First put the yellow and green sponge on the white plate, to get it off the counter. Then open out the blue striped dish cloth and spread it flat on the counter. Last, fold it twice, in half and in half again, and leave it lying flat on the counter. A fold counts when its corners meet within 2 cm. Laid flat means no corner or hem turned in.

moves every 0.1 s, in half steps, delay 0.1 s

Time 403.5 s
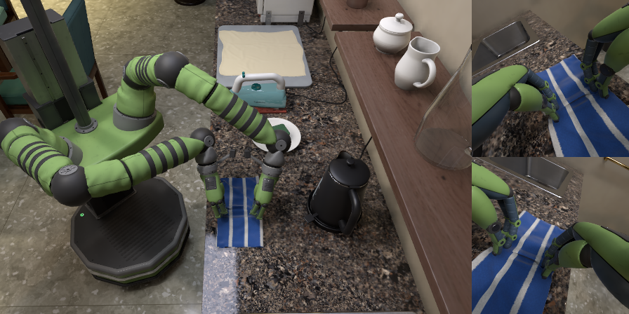C549 R492742406519598506502505400003t516532646i523550644m506549643e400673379 L519742405483598507508494599003t515468646i523449644m506451643e457642458

Rt499495500i500502500m500505502 Lt499504499i500498499m500495501
R499502504 L499504504i500498500
R499502507t499494500i500503500m500507502 L498504506t499506500i500498500m501493502
Rt499494500i500503500m500507502 L498504509t499507500i500498500m501493502
R498504509t499493500i500503500m500508502 L497502510t499508500i500498500m501493502
R499504507t499493500i500503500m500509502 L497504510t500509500i500497500m500492502
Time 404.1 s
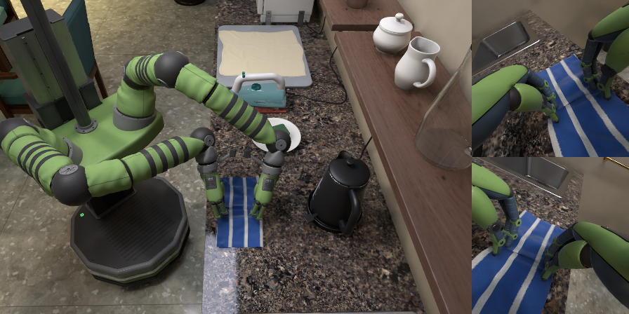C549 R492741407518598506502505400010t515528646i523554644m506553643e400673379 L519742405483598507508494600009t515470646i523447644m506447643e457642458

R498504509t499493500i500503500m501509502 Lt500508500i500497500m500492502
Rt500494500i500503500m501509502 L496504507t500508500i500496500m500492502
R499504507t500493500i500504500m501510502 L496504507t500508499i500496500m500491501
R499504507m500509502 L498504509t500507499m500491501
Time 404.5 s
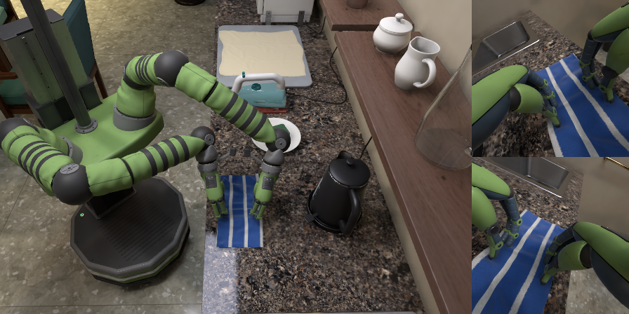C549 R492741408519598506502505400022t514521647i523557644m506558643e400673380 L519742406483598507508494600021t515478647i523443644m506442643e457641459

R499502507m500508502 L498502509i500498500m500492502
R498494506t500499500i500499500m500504502 L498494506
R496486505t501506500i499496499m500499500 L498486506t500498500i500502499m500498501
R497474503500498500500t501513501i499493498m500496500 L497476503t500491501i499505499m500502500
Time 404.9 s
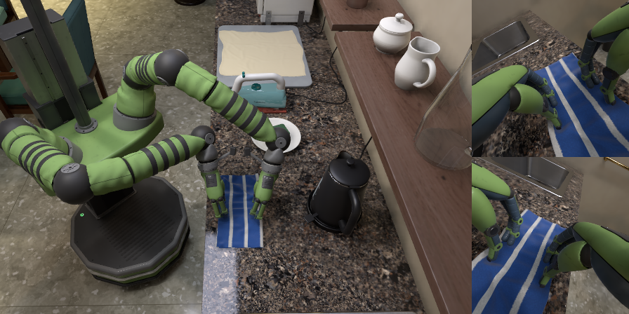C549 R492741409518598506502505400029t514518647i523560644m506563643e401673380 L519742407483598507508494600028t515481647i523440644m506436643e457641459

R497468503498496499500t501516500i499492497m500494498 L497470503t500486501i499508498m500505499
R499468502496488499500t500498500i500504501m500499501 L497468503496494499500t500486500i499507498m500505498
R498476499493480499500i501507502m500501501e489490491 L496474507494488498500t500506499i501495501m500502500
R499482494493472499500 L497478513490482497500m500500501
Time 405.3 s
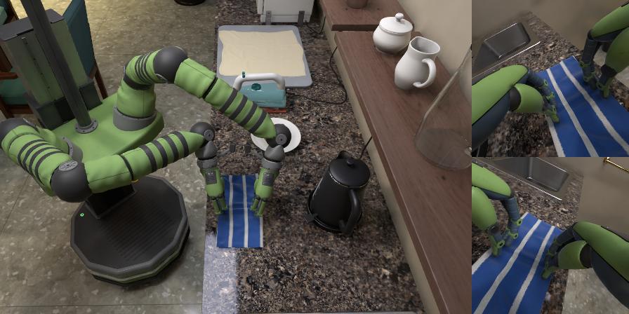C549 R492738409518598505504505400011t515530647i522553642m506559643e400671380 L519738408483598507508495600010t515468647i522447642m506439643e456639460

R502486491492468501500 L499482517488480495500t500510499m500500501
R503486487490466500500 L501484524488476495500
R504488483490466500500 L501486530488476495500
R502488481488464498500 L500488534485474496500
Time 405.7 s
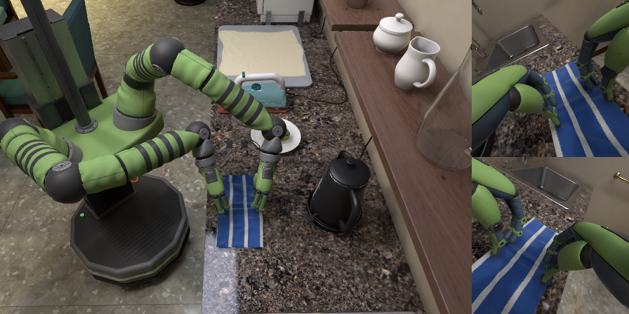C549 R493735407517598504520500402024t515522647i523560644m506560644e397669378 L519735410484599499497500600023t515477647i523440643m506439643e454633464

R505488478488462498500 L501490537485474496500
R506488477488460498500e469496472 L499492536485472496500
R508490475488458498500 L497494532487472494500
R509492474488458498500 L494496529491470492500
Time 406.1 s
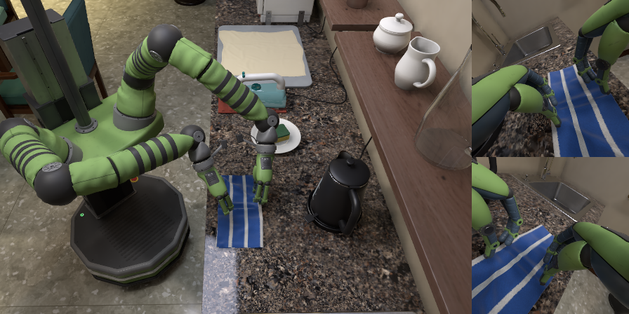C549 R494733404517598501539494408024t515522647i523560644m506560644e393666375 L520734414487599489483508598022t515477647i523440643m506440643e452627470

R509494474488458498500 L491498526492468491500
R512494473488456498500 L490498525495466491500e467472515
R512496473488456498500 L488498524496466492500e465474510
R512496476490456497500t500501500 L487498523496466492500e462478505
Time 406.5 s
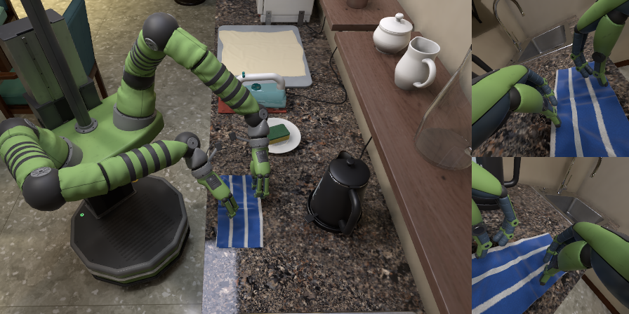C549 R495733400518598499559488420024t515522647i523560644m506560644e388666370 L519733418494598482467515593022t515477647i523440643m506440643e449621474

R511498478490456497500 L487498523496466492500t500501500i500501500m500501500
R511498483491456495500 L484498523496466492500
R511500483492456494500e467516470 L484498523496466492500
R510500485492456494500e467520470 L484498523498466490500
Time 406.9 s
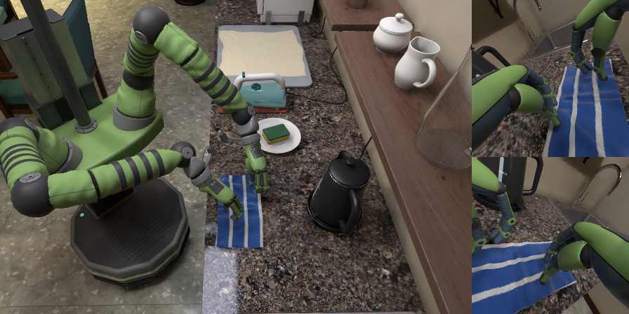C549 R498732396519598498577483438023t515522647i523560644m506560644e383666367 L518733421501598480451518585022t515477647i523441643m506440643e443617475

R510502485494456492500 L483498520498466490500
R510502485494456492500 L485498519498466490500
R511502483494456492500t500499500 L486500517496468492500
R511502483494458492500t500503500i499497499m500498499 L487500515498468493500
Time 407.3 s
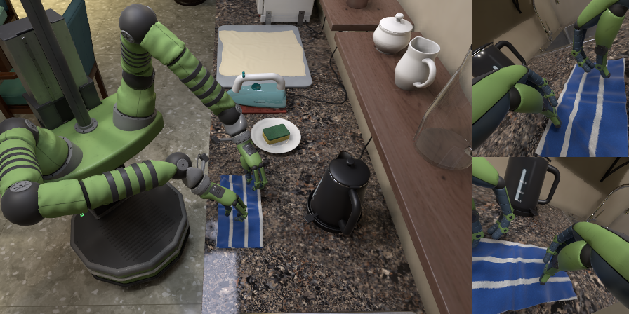C549 R500733394523597499589479459023t515522647i523560644m506560644e378669362 L516733424510597479437522574022t515478647i523441643m506440643e434616473

R510502485494460492500t500499500i499500500m500499500 L489502514499470492500
R510504485494462492500t500503500i500498500m500499500e483516486 L487502513501470493500
R509504486494462495500t500499500i501501501e486514489 L487504513501470493500
R509506486494464495500 L488504511501472493500
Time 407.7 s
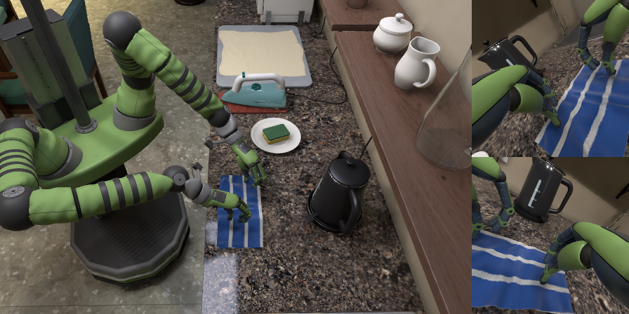C549 R502733391527596501595474481021t515523647i523559644m506559644e374670360 L515733427517597480426526562022t515478647i523441643m506440643e424618467

R510506488494464495500i500501500 L488506511501472493500
R509506489497466495500 L490508510501474493500
R510506490497468495500 L491508508501476493500
R509504492497472495500 L492508506501478493500
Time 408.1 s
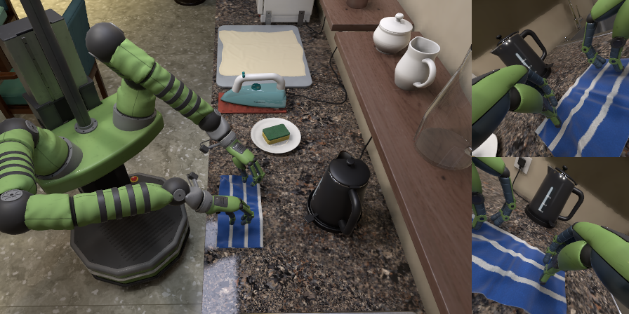C549 R504735389529596503596471501022t515523647i523560644m506559644e373671359 L514734428523596484418528550022t515478647i523441643m506440643e413623460

R508504491495474496500 L492506506499480494500
R504502495495482496500 L495504506
hold
hold
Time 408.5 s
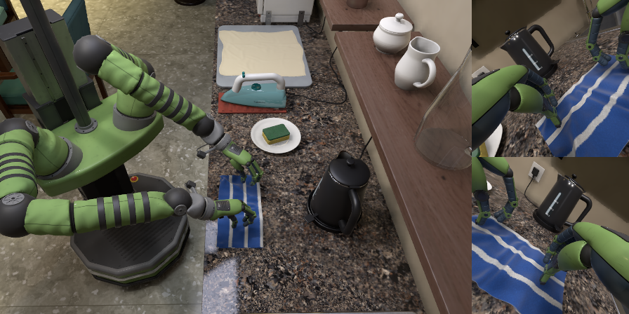C549 R505736387530595505594469515022t515523647i523560644m506559644e373674358 L513736429528595486414531541022t515478647i523441643m506440643e406628454

hold
L499500502
hold
hold
hold
L500500503
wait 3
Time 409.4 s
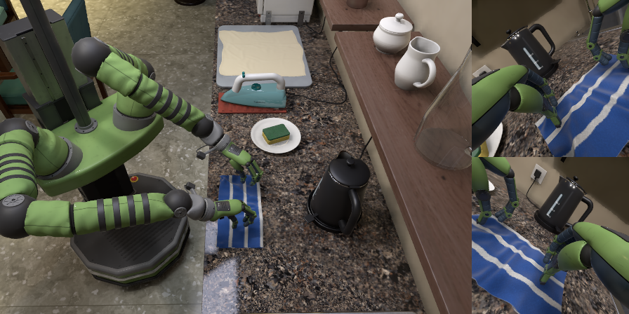C549 R505736387531595505593469517022t515523647i523560644m506559644e373675358 L513736430528595487414531540022t515478647i523441643m506440643e405629454

R499500502
R499504502 L500502503
R500508503 L500508503
R502512501 L502512501e498518483
R502514501 L500514500e497520482
R500514500 L500512500e498520483
